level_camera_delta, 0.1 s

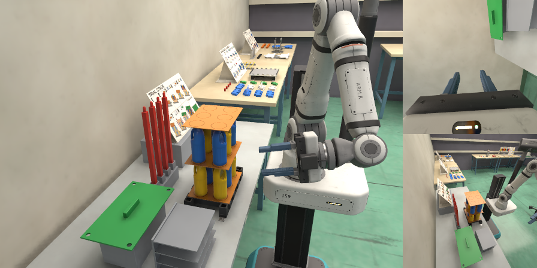R 137 381 625, -98 16 14, 12 96 -24, 48. Base. Camera 868, -2 43 90, 100 5 0

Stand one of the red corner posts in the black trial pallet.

R474503512492517495500 B500500500
